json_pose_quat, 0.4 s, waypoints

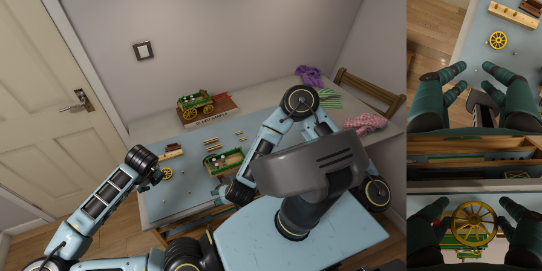R 304 36 873, 46 -2 -89, 3 100 -1, 77, tips 19 -47 131, 19 47 131, -19 47 131, -19 -47 131. L 402 299 985, 32 11 -94, 34 -94 0, 23, tips 19 20 131, 19 -20 131, -19 -20 131, -19 20 131. Base. Camera -38 188 1629, 66 -16 -74, -33 -94 -8
{"right": {"position": [0.304, 0.036, 0.873], "rotation": [0.239, 0.012, 0.971, -0.009], "gripper": 0.077, "thumb": [0.019, -0.047, 0.131], "index": [0.019, 0.047, 0.131], "middle": [-0.019, 0.047, 0.131], "ring": [-0.019, -0.047, 0.131]}, "left": {"position": [0.402, 0.299, 0.985], "rotation": [0.029, -0.970, -0.169, -0.171], "gripper": 0.023, "thumb": [0.019, 0.020, 0.131], "index": [0.019, -0.020, 0.131], "middle": [-0.019, -0.020, 0.131], "ring": [-0.019, 0.020, 0.131]}, "base": [0.000, 0.000, 0.000]}

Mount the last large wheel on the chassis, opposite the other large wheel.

{"right": {"position": [0.320, 0.035, 0.851], "rotation": [0.243, 0.001, 0.970, -0.002], "gripper": 0.078, "index": [0.019, 0.047, 0.132], "middle": [-0.019, 0.035, 0.132], "ring": [-0.019, -0.035, 0.131]}, "left": {"gripper": 0.024, "thumb": [0.019, 0.020, 0.132]}}
